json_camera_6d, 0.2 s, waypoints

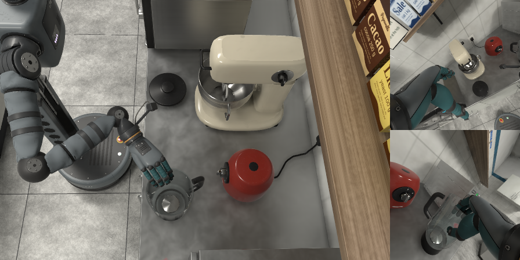R -94 134 1041, 31 72 62, 57 38 -73, 35, tips 15 22 125, 21 72 125, 4 72 125, -12 72 122, -28 75 109. L -210 -353 870, -5 40 91, -100 0 -6, 96, tips 15 12 123, 21 -106 124, 4 -106 125, -13 -107 122, -28 -104 102. Camera 1181, 5 -41 -91
{"right": {"position": [-0.094, 0.134, 1.041], "rotation": [0.763, -0.575, 0.295, 0.569, 0.382, -0.728], "gripper": 0.035, "thumb": [0.015, 0.022, 0.125], "index": [0.021, 0.072, 0.125], "middle": [0.004, 0.072, 0.125], "ring": [-0.012, 0.072, 0.122], "little": [-0.028, 0.075, 0.109]}, "left": {"position": [-0.210, -0.353, 0.870], "rotation": [0.023, 0.915, -0.404, -0.998, 0.000, -0.056], "gripper": 0.096, "thumb": [0.015, 0.012, 0.123], "index": [0.021, -0.106, 0.124], "middle": [0.004, -0.106, 0.125], "ring": [-0.013, -0.107, 0.122], "little": [-0.028, -0.104, 0.102]}}

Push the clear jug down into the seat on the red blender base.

{"right": {"position": [-0.095, 0.133, 1.041], "rotation": [0.763, -0.575, 0.295, 0.569, 0.382, -0.728], "gripper": 0.035, "thumb": [0.014, 0.022, 0.124], "index": [0.021, 0.071, 0.126], "middle": [0.004, 0.072, 0.125], "ring": [-0.012, 0.072, 0.122], "little": [-0.028, 0.075, 0.109]}, "left": {"position": [-0.210, -0.353, 0.870], "rotation": [0.023, 0.914, -0.405, -0.999, 0.001, -0.055], "gripper": 0.096, "thumb": [0.015, 0.012, 0.123], "index": [0.021, -0.106, 0.124], "middle": [0.004, -0.106, 0.125], "ring": [-0.013, -0.107, 0.122], "little": [-0.028, -0.104, 0.102]}}
